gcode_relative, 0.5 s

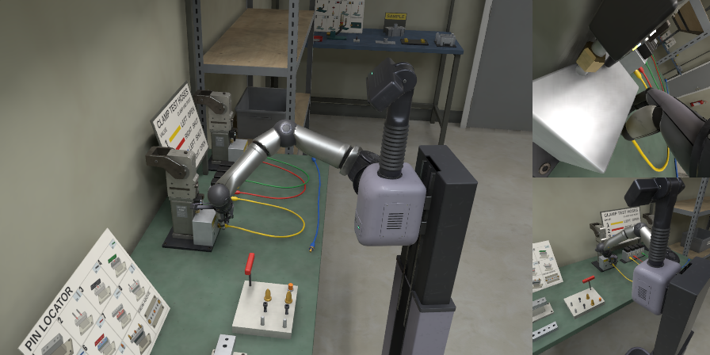R 523 -231 900, 0 0 -100, -21 -98 0, 9, tips 11 30 104, 16 52 105, 5 51 105, -8 36 47. Base. Camera 467 1251 1893, -5 -88 -48, -100 6 1

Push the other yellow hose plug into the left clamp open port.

G91 G1 X6.6 Y0.5 Z1.0 A0.0 B0.5 C0.2 S0.0
